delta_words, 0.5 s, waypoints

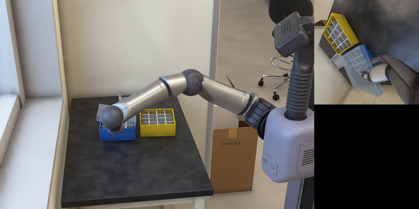R -148 732 1386, -16 -2 99, 10 99 3, 0, tips 14 36 104, 19 50 105, 4 45 104, -8 36 47. Base. Camera 845, 0 44 90, 100 0 0

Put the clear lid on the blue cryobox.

R left 1 down 3 away 4 tipaway 0 open 1t495515494i500497499m500491495r500500500 B500500500
